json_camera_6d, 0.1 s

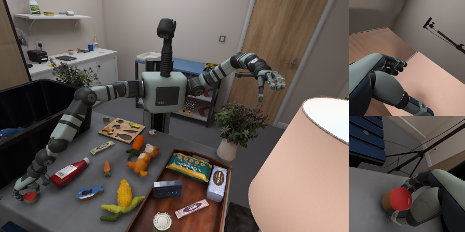R -609 336 757, -9 85 51, -90 15 -41, 41, tips 13 11 104, 20 64 105, 5 65 105, -8 34 53. L 320 -77 621, -13 94 -31, -1 31 95, 81, tips 13 10 103, 18 -89 104, 3 -89 105, -11 -90 102. Base. Camera 758, 9 -86 -51
{"right": {"position": [-0.609, 0.336, 0.757], "rotation": [0.429, 0.498, -0.754, -0.899, 0.149, -0.413], "gripper": 0.041, "thumb": [0.013, 0.011, 0.104], "index": [0.020, 0.064, 0.105], "middle": [0.005, 0.065, 0.105], "ring": [-0.008, 0.034, 0.053]}, "left": {"position": [0.320, -0.077, 0.621], "rotation": [-0.991, -0.130, 0.029, -0.013, 0.315, 0.949], "gripper": 0.081, "thumb": [0.013, 0.010, 0.103], "index": [0.018, -0.089, 0.104], "middle": [0.003, -0.089, 0.105], "ring": [-0.011, -0.090, 0.102]}, "base": [0.000, 0.000, 0.000]}

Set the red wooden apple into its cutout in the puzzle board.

{"right": {"position": [-0.605, 0.298, 0.736], "rotation": [0.437, 0.497, -0.750, -0.895, 0.154, -0.419], "gripper": 0.026, "thumb": [0.014, 0.024, 0.103], "index": [0.019, 0.055, 0.104], "middle": [0.005, 0.058, 0.104], "ring": [-0.008, 0.034, 0.051]}, "left": {"position": [0.321, -0.077, 0.621], "rotation": [-0.991, -0.132, 0.028, -0.015, 0.315, 0.949], "gripper": 0.081, "thumb": [0.013, 0.010, 0.103], "index": [0.018, -0.089, 0.104], "middle": [0.003, -0.089, 0.105], "ring": [-0.011, -0.090, 0.102]}, "base": [0.000, 0.000, 0.000]}
